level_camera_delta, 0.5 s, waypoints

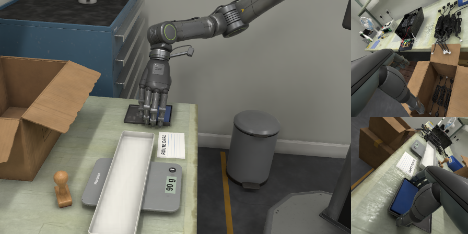R -17 576 1016, -3 100 0, -6 0 -100, 106, tips 18 -5 148, 26 118 149, 5 119 149, -15 118 145, -33 115 127. L 338 385 298, 0 100 0, 75 0 66, 114, tips 18 13 147, 25 -124 148, 5 -124 149, -15 -125 145, -33 -123 122. Camera 594, 3 50 86, 100 -6 0

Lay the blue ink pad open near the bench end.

R531501504500500500485t500512501i500493501m500497500r500498500 L500500500500500500500
